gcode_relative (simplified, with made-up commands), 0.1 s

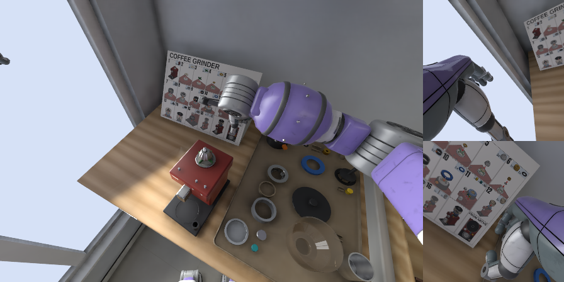R 467 -73 175, 0 0 -100, 92 -39 0, 19, tips 16 23 106, 17 70 108, 6 43 74, -10 40 66. L 357 449 414, 9 0 -100, -100 0 -9, 96, tips 15 12 123, 21 -106 124, 4 -106 125, -13 -107 122. Base. Head 1 51. Camera 77 2 580, 63 1 -78, 2 -100 0

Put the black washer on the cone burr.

T1 G91 G1 X4.0 Y-21.7 Z-6.0 A-0.1 B0.0 C-3.6 S19.5
